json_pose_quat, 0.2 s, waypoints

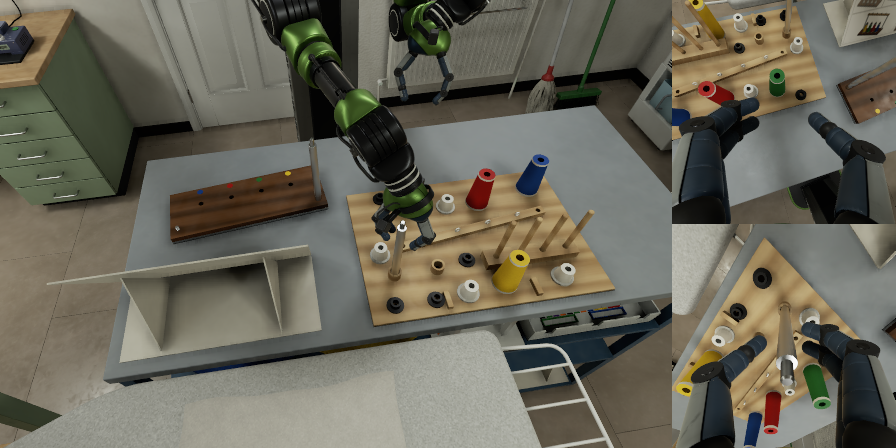R 787 -7 163, 0 0 -100, -74 -67 0, 38, tips 0 -28 146, 12 27 146, -12 27 147. L 492 124 262, 52 -24 -82, -42 -91 0, 54, tips 0 36 145, 12 -35 146, -12 -35 146. Base. Camera 1207 -209 813, -59 10 -80, 21 98 -4
{"right": {"position": [0.787, -0.007, 0.163], "rotation": [0.002, 0.915, -0.403, 0.000], "gripper": 0.038, "thumb": [0.000, -0.028, 0.146], "index": [0.012, 0.027, 0.146], "middle": [-0.012, 0.027, 0.147]}, "left": {"position": [0.492, 0.124, 0.262], "rotation": [0.064, 0.932, -0.204, 0.292], "gripper": 0.054, "thumb": [0.000, 0.036, 0.145], "index": [0.012, -0.035, 0.146], "middle": [-0.012, -0.035, 0.146]}, "base": [0.000, 0.000, 0.000]}

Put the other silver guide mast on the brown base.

{"right": {"gripper": 0.029, "thumb": [0.000, -0.024, 0.146], "index": [0.012, 0.023, 0.146], "middle": [-0.012, 0.023, 0.147]}, "left": {"index": [0.012, -0.035, 0.147], "middle": [-0.012, -0.036, 0.146]}}
